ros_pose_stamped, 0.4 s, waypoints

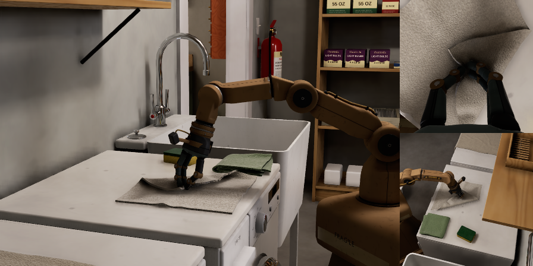R 493 -216 20, 33 -1 -94, 24 -97 10, 3, tips 0 -8 122, 10 8 123, -10 10 123. Camera 1028 967 415, -43 -88 -20, -90 44 -1
pose: {position: {x: 0.4929, y: -0.2160, z: 0.0205}, orientation: {x: 0.977, y: 0.127, z: 0.167, w: 0.027}}
gripper: {position: 0.0029}
thumb: {thumb_x: 0.0000, thumb_y: -0.0085, thumb_z: 0.1225}
index: {index_x: 0.0097, index_y: 0.0082, index_z: 0.1234}
middle: {middle_x: -0.0097, middle_y: 0.0095, middle_z: 0.1229}

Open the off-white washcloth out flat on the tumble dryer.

pose: {position: {x: 0.4935, y: -0.2165, z: 0.0270}, orientation: {x: 0.977, y: 0.127, z: 0.170, w: 0.031}}
gripper: {position: 0.0000}
thumb: {thumb_x: 0.0000, thumb_y: -0.0054, thumb_z: 0.1223}
index: {index_x: 0.0097, index_y: 0.0003, index_z: 0.1229}
middle: {middle_x: -0.0097, middle_y: 0.0029, middle_z: 0.1236}
